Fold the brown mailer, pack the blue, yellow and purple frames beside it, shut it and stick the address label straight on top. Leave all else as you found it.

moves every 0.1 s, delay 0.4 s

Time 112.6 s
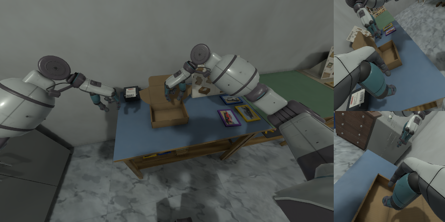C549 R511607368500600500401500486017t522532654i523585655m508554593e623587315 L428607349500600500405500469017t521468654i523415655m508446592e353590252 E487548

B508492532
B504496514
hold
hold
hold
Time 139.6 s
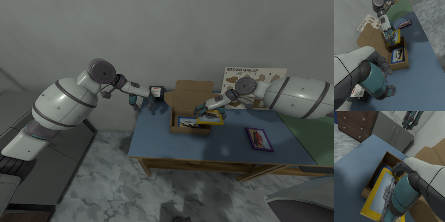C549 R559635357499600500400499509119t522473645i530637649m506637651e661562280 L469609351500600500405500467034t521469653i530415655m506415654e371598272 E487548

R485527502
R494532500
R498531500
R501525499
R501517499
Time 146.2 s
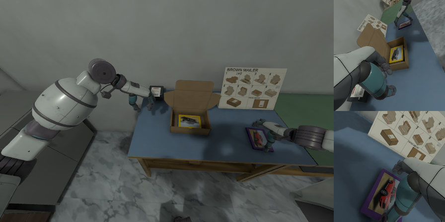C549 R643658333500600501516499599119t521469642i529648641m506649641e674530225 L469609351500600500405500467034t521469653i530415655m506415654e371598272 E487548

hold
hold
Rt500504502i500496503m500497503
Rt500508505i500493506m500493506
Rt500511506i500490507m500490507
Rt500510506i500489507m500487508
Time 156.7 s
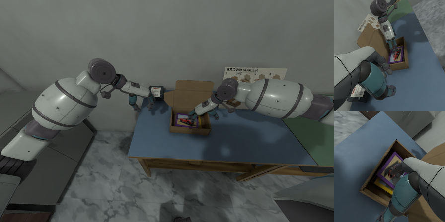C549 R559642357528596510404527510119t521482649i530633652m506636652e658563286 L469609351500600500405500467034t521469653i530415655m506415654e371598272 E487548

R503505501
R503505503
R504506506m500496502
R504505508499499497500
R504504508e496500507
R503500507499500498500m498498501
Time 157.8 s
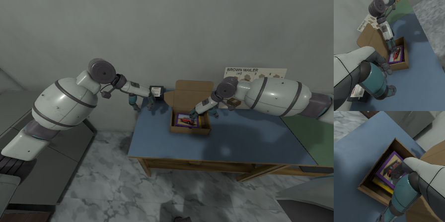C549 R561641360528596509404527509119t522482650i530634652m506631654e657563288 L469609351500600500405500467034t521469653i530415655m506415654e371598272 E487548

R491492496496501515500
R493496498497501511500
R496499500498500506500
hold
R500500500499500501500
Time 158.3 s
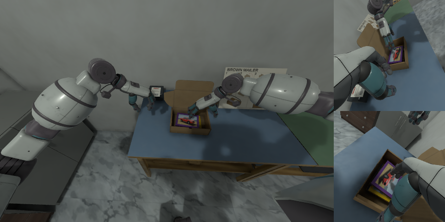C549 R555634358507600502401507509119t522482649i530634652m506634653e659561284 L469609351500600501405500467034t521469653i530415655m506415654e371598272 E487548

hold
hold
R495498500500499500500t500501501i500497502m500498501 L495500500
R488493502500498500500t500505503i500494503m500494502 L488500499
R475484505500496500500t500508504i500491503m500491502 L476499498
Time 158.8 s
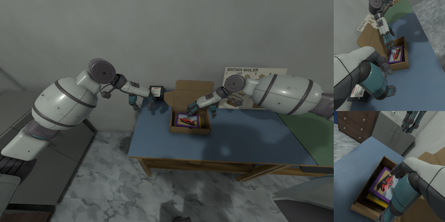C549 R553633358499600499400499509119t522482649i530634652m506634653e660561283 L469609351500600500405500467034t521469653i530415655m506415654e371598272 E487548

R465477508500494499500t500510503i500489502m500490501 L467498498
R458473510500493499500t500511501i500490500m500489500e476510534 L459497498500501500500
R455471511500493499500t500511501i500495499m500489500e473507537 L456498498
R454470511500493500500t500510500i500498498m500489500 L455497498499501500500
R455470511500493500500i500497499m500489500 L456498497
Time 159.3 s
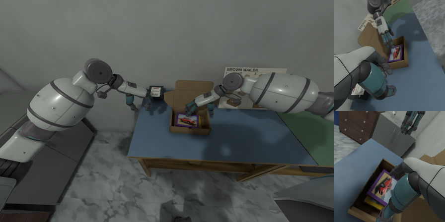C549 R546629359499600499400499505117t522488652i530624655m506627655e655564290 L463609350500600501405500467034t521469653i530415655m506415654e367597267 E487548

R457472510500493500500t500503498i500493499m500489500 L458497497
R461474509500493499500t500505500i500490500m500489500 L462498497
R471481506500495499500t500508500i500490500m500489500 L472498498500501501500
R481488504500497500500t500510500i500490500m500489500 L482499499
R492495502t500510500i500489500m500489500 L493499500
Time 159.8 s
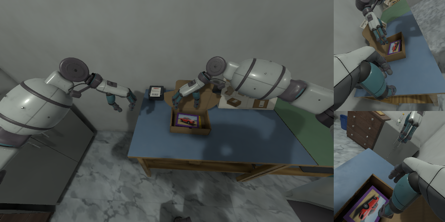C549 R522612365500600499400500491087t521502653i530612655m506607655e640568308 L439607349501600500405501469034t521469653i530415655m506415654e357593256 E487548

Rt500510500i500489500m500489500
Rt500510500i500489500m500494500 L501500500
Rt500510500i500493500m500495500
Rt500510500i500494500
Rt500501500
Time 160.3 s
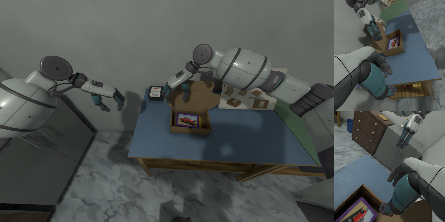C549 R513607367501600499401501486060t521514653i530597655m506592655e632568316 L430606348500600500405500470034t521469653i530415655m506415654e355591253 E487548

Rt501511498i500489498m500495498
R500500501t500502500i500498500m500500499
Rt500501500m500501500
Rt499500501i500504501
hold
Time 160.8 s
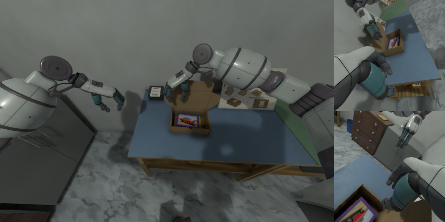C549 R513607367501600499401501486039t521526653i530586655m506585655e632569316 L430607348500600500405500470034t521469653i530415655m506415654e354591253 E487548

hold
hold
B498499496
B493495483
B486490465
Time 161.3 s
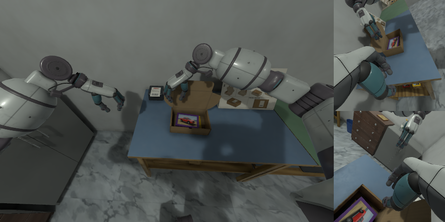C549 R513607367501600499401501486034t521531654i530585655m506585654e632569316 L430607348500600500405500470034t521469653i530415655m506415654e354591253 E487548

B478486448
B473483436
B471481431
B472481433
B475484442
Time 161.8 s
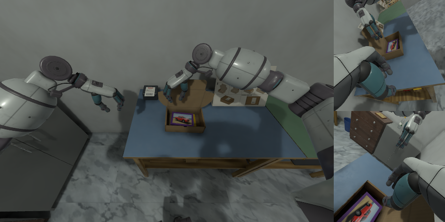C549 R514607367501600499401501486034t521531654i530585655m506585654e633568315 L431607348500600500405500470034t521469653i530415655m506415654e356591252 E487548

B481488456
B489493474
hold
hold
hold
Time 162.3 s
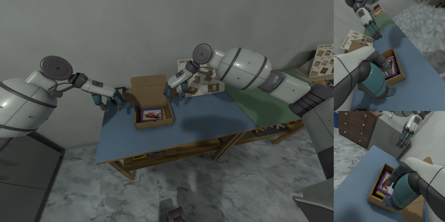C549 R513607367500600499401500486034t521531654i530585655m506585654e631569316 L430606348499600500405499470034t521469653i530415655m506415654e353591253 E487548

hold
hold
hold
hold
hold
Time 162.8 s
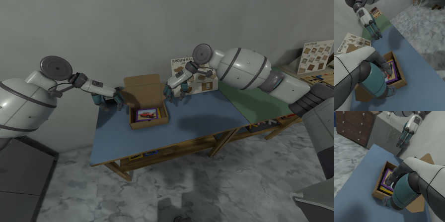C549 R513607367501600499401501486034t521531654i530585655m506585654e632569316 L431607348500600500405500470034t521469653i530415655m506415654e355591252 E487548

hold
hold
R500498502500496500500 L500498502500504500500
R500496505500491500500 L499496505500509500500
R499494511500484500500 L496494510500516500500
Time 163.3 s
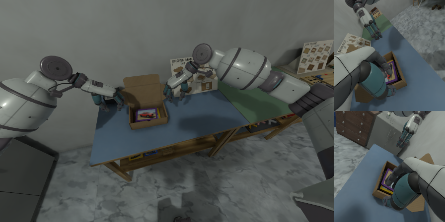C549 R513607367501600499401501486034t521531654i530585655m506585654e632569316 L430607348500600500405500470034t521469653i530415655m506415654e355591253 E487548

R499492516500477500500 L493494515500523500500
R498489519499472500500 L492491519500528500500
R498488520499469500500 L493490520499531501500
R498488520500468500500e459492528 L493489520499532501500e518476542
R498487520500468499500e458488527 L493488519499533501500e512461539
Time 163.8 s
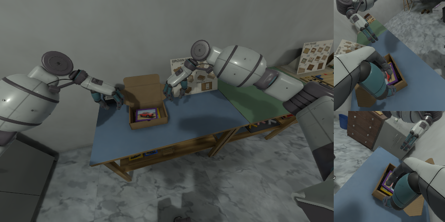C549 R513604372500600500408500461034t521531654i530585655m506585654e626569321 L428604353500600501400500495034t521469653i530415655m506415654e358590260 E487548

R499487520500468499500e457487526 L492488519500533501500e508450537
R498487520500467499500e458479524 L492488519500532501500e510447535
R498488520500467499500e462465523 L492489520500532501500e513448534
R497486522501468499500e463453521 L493488521500532501500e518448533
R495490523501469498500e460453519 L495491523500531501500e523451533
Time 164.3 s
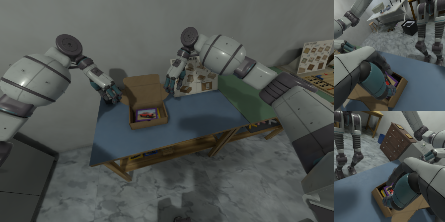C549 R512598381499600500438499422034t521531654i530585655m506585654e606566333 L425599361500600500411500545034t521469653i530415655m506415654e365576279 E487548

R491491525501470498500e454456517 L499493527500529501500e529444534
R485495528500471499500e447453515 L503497532500528501500e537439536
R480497531501473499500e440447512 L505498536500527501500e547438536
R482498527501478499500e446454507 L505499531501522501500e545453530
R488497519502485499500e460468503 L504499522501515502500e534469519
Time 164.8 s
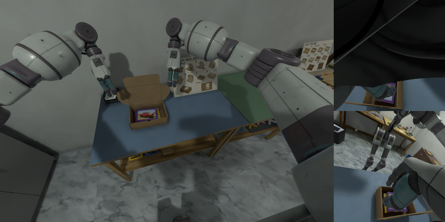C549 R510593392499600499489499401034t521531654i530585655m506585654e586547344 L422594373501600500447501585034t521469653i530415655m506415654e375550296 E487548

R495498509502492499500e480484501 L502500510501507502500e518485509
Re494493500 L502500503501503501500
hold
hold
L500500501
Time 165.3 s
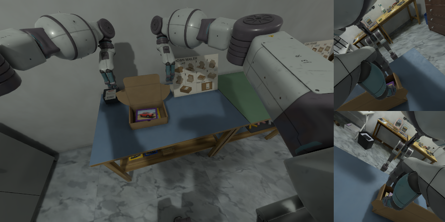C549 R503593403500600499522499402034t521531654i530585655m506585654e564529347 L424594385500600499478501597034t521469653i530415655m506415654e394530309 E487548

hold
hold
L501500500
L501500501
hold
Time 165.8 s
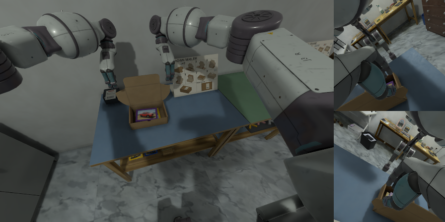C549 R503592403500600500522500402034t521531654i530585655m506585654e564528347 L424593385500600500478500598034t521469653i530415655m506415654e394529309 E487548

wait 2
R499504500t500505500i500496500m500498500 L500504499t500497500i500503500m500503500
R499509500t500507500i500494500m500495500 L500509499500499500500t500495500i500505500m500505500
R498518500i500494500 L500518499t500495500i500505500
R498524501500499500500t500506500i500494500m500495500e498510501 L500524499501499500500t500495500i500505500m500505500e498509500
R499529500t500505500i500494500m500495500e497511501 L500529499t500496500i500505500m500505500e498510500
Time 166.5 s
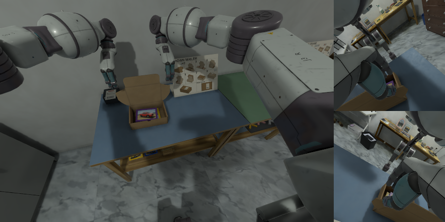C549 R503593403500600500522500402033t521531654i530585655m506585654e564529347 L424594386500600500478500598034t521469653i530415655m506415654e394530309 E487548

R499529500t500505500i500494500m500495500 L500529499t500496500i500505500m500505500e500511502
R500529500t500505500i500494500m500495500 L500529499t500496500i500505500m500505500
R500528500t500505500i500494500m500495500 L500527500t500496500i500505500m500505500
R500520501t500505500i500494500m500495500 L500521500t500501500i500505500m500505500
R500514500t500506500i500493500m500495500 L500514500i500506500m500505500
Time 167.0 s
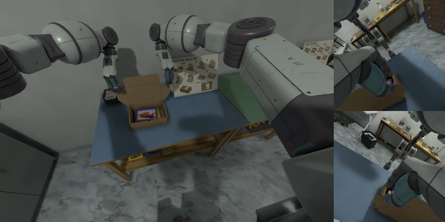C549 R502603403500600500523500403015t521541654i530575655m506577654e563534347 L425604385500600501477499597019t522462653i530423655m506423654e393535309 E487548

R500506500t500506499m500495500 L500506500i500506500m500505500
Rt500501499i500498499m500495500 Li500506500m500505500
Rt500503499i500495499m500500499 Lt500496499i500503499m500501499
Rt501515495i499488496m500497498 Lt501485496i499508496m500503498
Rt503528489i499480492m500494496 Lt500497500i500501500m500502500
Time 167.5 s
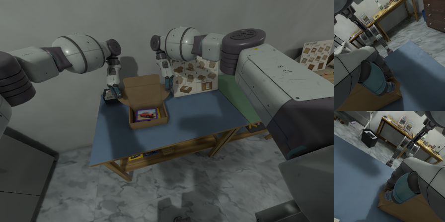C549 R502614403500600500523500403001t521547654i530567656m506570655e562540348 L424615385500600501477499597010t522461653i530431655m506431655e394540309 E487548

Rt504536484i499475488m501490495 Lt500499500i500501500m500499500
Ri499478490 Lt501489497i500509497m500503499
Lt503475491i499517492m500507496
Ri500476489 Lt504471487i499520490m501509495
Lt503472488
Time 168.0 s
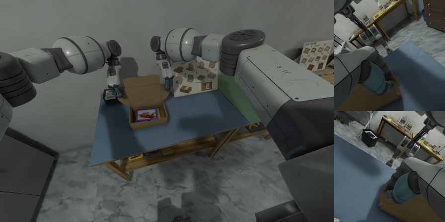C549 R502614403500600500523500403000t521547654i530563655m506567653e562540348 L424615385500600501477499597001t522456652i530435654m506435654e394540309 E487548

Lt504471488i500521490m501509496
R500500499500501500500 L500500500500498500500
R500500499500503500500 L501500499500496500500
R500500498500508500500 L501500498500492500500
R500500496500513500500e511499499 L502500497500487500500
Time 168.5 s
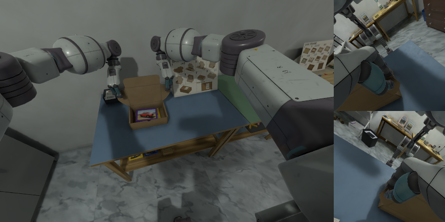C549 R502614403500600500523500403000t521549653i529565655m506567653e562540348 L424615385500600501477499597000t522454652i529437654m507436653e394540309 E487548

R500501495500517500500e515499499 L502500496500483500500e488500493
R499501495500519500500e518500498 L503500495500480500500e485499491
R499501494500521501500e521502498 L503500495500479499500e482500490
R499501494500521501500e523502497 L503500496500479499500
R498501494500521501500e523500497 L504500495500480499500
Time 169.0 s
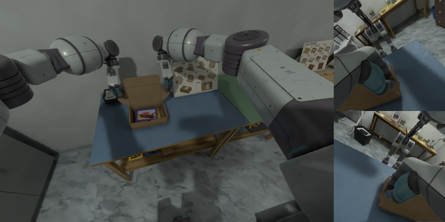C549 R502614402501600500506500400000t521549653i529565655m506567653e566540347 L425615384499600500461499592000t521454652i528437654m506436653e390541307 E487548

R498501494500521501500 L505500495500479499500
R497501493500521501500 L505500494500479499500
R496502492500521501500 L506500495500479500500
R496502493500520501500 L506500495500480500500e480498483
R497502493500520500500 L507500495500480499500e480497482
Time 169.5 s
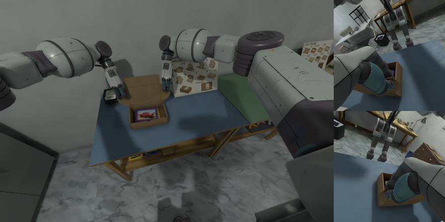C549 R502614399501600500470500405000t520548653i529564655m506568654e577540346 L427615381500600500431500572000t521454652i528438653m506435654e381541301 E487548

R496502493500521500500 L507500496500479499500e481497483
R495502493500521501500 L507500496500479499500e481498483
R495502494500521501500t506534484i500477489e524497492 L507500496500480499500e482497483
R495502494500521501500e523496492 L508500496501480499500
R494502494501521501500e522495492 L508500497501479500500
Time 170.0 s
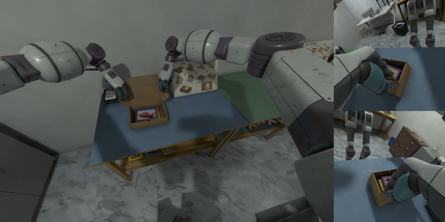C549 R500614395501600500439501421000t520548653i529564655m506568654e589540343 L430615379499600500409500543000t521454652i528438654m506435654e371540293 E487548

R494503494502520501500e523496491 L508501497502479500500
R494503493502520502500e523495490 L509501497502480500500
R495504493503520502500 L508502496503480499500
R494503494503521502500 L509501497503480499500
R494504494503521502500 L508502497504479499500
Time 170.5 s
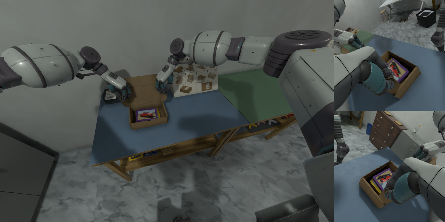C549 R497614391500600501413501451000t520549653i528564655m506568654e601537339 L434615377499600501400499504000t521454652i528438654m506435654e363537285 E487548

R494504494504520502500e517488491 L509502497504480500500
R495505493505519503500e515484491 L509504495506481500500e490483485
R497507491508517504500 L508506492509483501500
R499510488512513505500 L507508489513487501500
R501512486514508505500 L507510486514492502500
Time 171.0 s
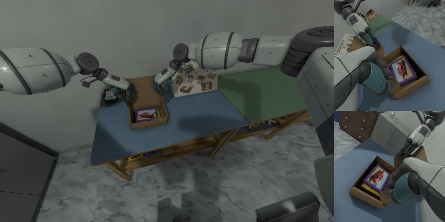C549 R494615388499600506402500482000t520549653i528564655m506568654e610533335 L438616376499600506404500472000t521454652i528438654m506435654e357534277 E487548

R502512488513504504500e509481492 L505511487513496502500e496477489
R503511490512502503500e504480494 L503510488512498502500e499479493
R504512491512500502500t507534485m500489495e507493494 L502511489511500503500e495498492
R504514489512498502500e517519492 L503513488512502504500e486525485
R503515489514497502500e525541490 L503514487513503504500e482546479
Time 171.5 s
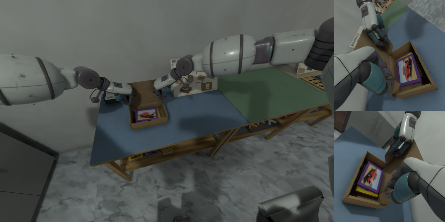C549 R492618383494597525400493501000t520549653i528564655m506568654e617524330 L442619372494597525411506454000t521454652i528438654m506435654e353523271 E487548

R504516489515497502500 L502515488515503505500
R504518489518496501500 L502517488516504507500
R505521488520494500500 L502519487518506508500
R504523488521494500500 L501521488518506508500
R504523490520494500500 L501521489519505509500
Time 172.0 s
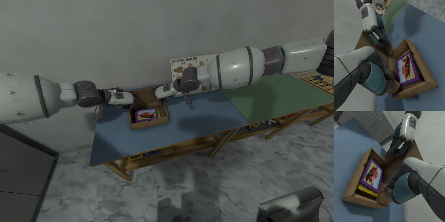C549 R494623377489589545401489497000t520549653i528564655m506567653e626533325 L444624366489588545410510458000t521454652i528438654m506436653e347535262 E487548

R504524491521495500500i500476489m501492496 L501522490519505510500
R503524492521495499500 L500522492518505510500
R503524493520495498500 L500522494517505510500
R502520495517495498500 L500519496515504509500
R502516496513497498500 L499514497511503507500
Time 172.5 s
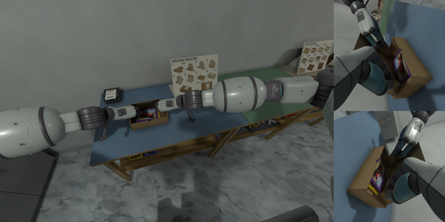C549 R495632372483569571402492484000t521548653i529565655m506566653e635558316 L444633360483569571405508470000t521454652i528438654m506437653e343559250 E487548

R501510498508498498500 L499508498507502505500
R500505499504499499500
hold
hold
Rt505530487i498480491m500494497 Lt503475490i500518492m500506497
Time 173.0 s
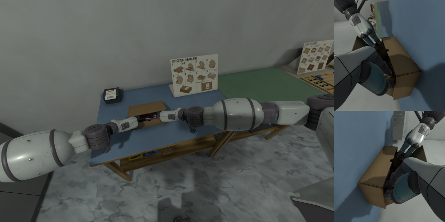C549 R497639370480549585403499477000t522548653i531565655m506565653e638573308 L444640358480549585403501477000t522454652i528437654m506437653e343574243 E487548

R499502500t502513496i499491497m500498499 L500500501t501489497i500508497m500503499
Rt500499500i499500500m500501500 L500501501t499500500i498500500m500499500
R500503500i499501500 Lt498500500i495499500
R500502501m500501500 Li499499500
R501500501500500499500t501500500i500501500m500501500 L499500501499500500500t500500499i499499499m500499500
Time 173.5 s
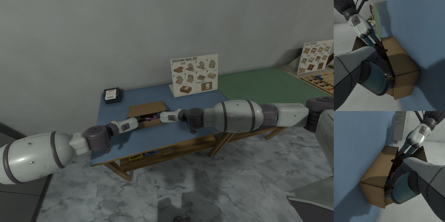C549 R497639370480549585403499477000t522548654i532565656m506566653e638574308 L444640358480549585403501477000t523456653i534438654m506438653e343574243 E487548

R501496501497500499500t502499500i500502500m500503500 L499496501497500500500t500501499i499498499m500497500
R501492500495500498500t502495499i500511500m500507500 L500492499495500499500t500505499i499491500m500492500
R501487499493500498500t502492499i500512499m500511501 L501487497492500498500t501510500i500486501m500487501e496472510
R502484496491500497500t501489499i499512499m500513502 L501485494490500498500t501513500i501485501m500485501
R503482493490501497500t501487499i499509499m500513501 L501481492490500498500t501513500i501487500m500486501
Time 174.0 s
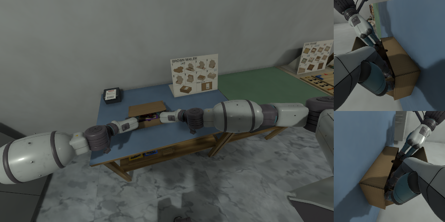C549 R497639370480550584403499477003t520544654i531567656m506568653e638573308 L444640358480550584403500477002t521458652i528435654m506435653e343573243 E487548

R503481489490501497500t500491500i499508500m500510501e500464509 L502482488490500498500t500510501i501488500m500487501
R504480484490500498500t499496500 L503481484491500498500t500509501i501488500m500488500
R505478482491500498500t499500501m500501500 L503479482490500498500t500509501i501488500m500488500
R506478480491499496500 L499478481488500498500t500508500i500491500m500491500
R506478480492497495500 L492476484487500497500t500504500
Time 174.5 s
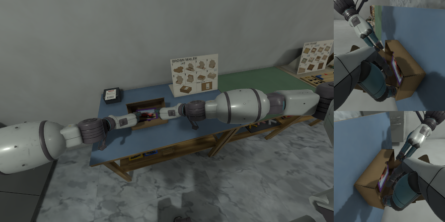C549 R498631365482563575403500477036t522529653i530585655m506586654e638559313 L445632354482564575403500477042t522476653i529413654m506413655e341559247 E487548

R507480483494495494500 L480479490487500497500t500501500e494461487
R507484485497494493500 L470482495488500498500t500499500m500499500e495462484
R506486487499493492500 L466484500488500498500e497461486
R505486489501492491500 L466484504488499497500
R505488491501491491500 L467487508488499497500e499474491
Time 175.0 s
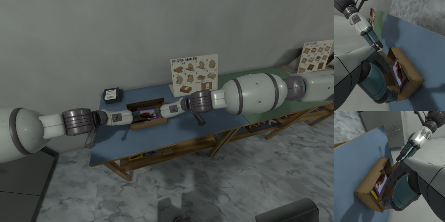C549 R500621356483573567404503473037t521529654i530586655m506587654e640542313 L442622346485576563403500477061t521484653i529403654m506402654e338541244 E487548

R503488492501490490500e493474504 L469489515488499498500e499494496
R499486492502487487500e488477507 L472492528486499498500e503508513
R493483492503483484500e481476513 L476496542484499497500e509508531
R489482494504480482500 L483500555484499496500e517506549
R487483496504479481500 L488503560484498496500e523504557
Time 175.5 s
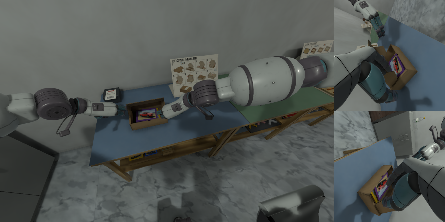C549 R503615350484574565410517459037t521529654i530586655m506587654e639527313 L426615347489587547403500477060t521483653i529402654m506402654e337528238 E487548

R486482496504479481500 L490503562484498496500e528506560
R485481495504480481500 L493502559485498496500e533508561
R484483495503480481500 L502506553487498497500e536511559
R480482499503480482500 L514508548490497498500e537509554
R477483501503480482500 L528512541493497499500e537509548
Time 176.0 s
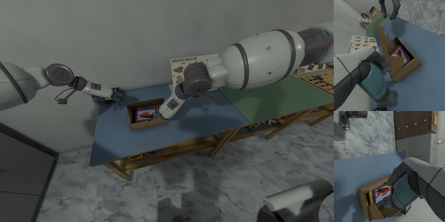C549 R499606346484574566437544435037t521529654i530586655m506587654e625511321 L418615372495598521403500475060t521483653i529402654m506402654e346532260 E487548

R474483504503481483500 L539515534495497500500e536509542
R473482506503482484500 L546515530497497500500e536507537
R474486506503484485500 L548518524498497500500e535508534
R475490508503486487500 L550521519499497500500e532509528
R477494509502489489500 L549521514500497500500e529509524
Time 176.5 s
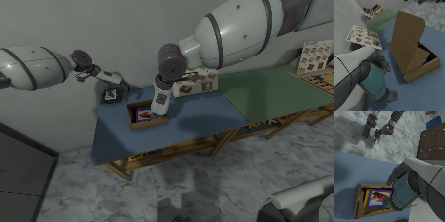C549 R489597345484575564479561424037t521529654i530586655m506587654e601495329 L427619394500600503404501472060t521483653i529402654m506402654e365537287 E487548

R480497510502491492500 L548523510e526509520
R484497510502492494500 L542520507501498501500
R489499507501495495500 L532515504
R493498505501497497500 L519508502
hold
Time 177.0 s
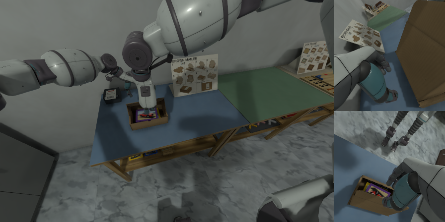C549 R476593350485576564512565425037t521529654i530586655m506587654e579489333 L454630404501600499405500467060t521483653i529402654m506402654e382542302 E487548

L501502499
hold
hold
hold
hold
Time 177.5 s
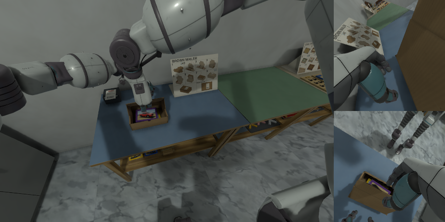C549 R474592352485576564518565426037t521529654i530586655m506587654e574488335 L461633405500600500406500466060t521483653i529402654m506402654e387544305 E487548

R500502500501500500500t500504500i500496500m500497500 L500504498
R501505499502499501500t500506500i500494500m500495500 L500508496500499500500
R502510499504499501500 L500515493
R502513499506498502500t500503499i500498499m500499500 L500520491500498500500e496506497
R501516501506498502500t500509497i500494498m500497499 L500524491e496508496
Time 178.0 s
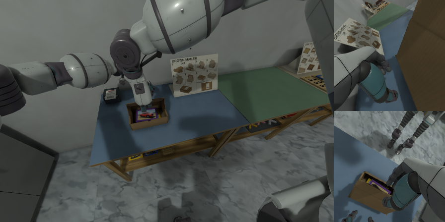C549 R474593352485575564518566427035t521530654i530585655m506586654e574488334 L461634405500600500406500466060t521483653i529402654m506402654e387544305 E487548

R500516504505498501500t500501500i500499500m499500500 L499523492500498500500e497509497
R499516509503499500500t500505499i500496499m500498499 L499521495e499510498
R497515512t501508498i500495499m500497499 L500518497e501509500
R498513512t500497501i500502501m500499501 L501513498e501507500
R498510510m500500501 L501509497e500505500
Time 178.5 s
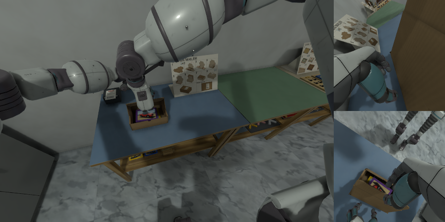C549 R474599353481569570518572433019t522539652i529577654m506581654e573490336 L461644401500600500407500464060t521483653i529402654m506402654e385548304 E487548

R499505506t499492502 L501503498e499501499
R499503503 L501501497e499500499
Rt500499500 Le499500499
hold
hold
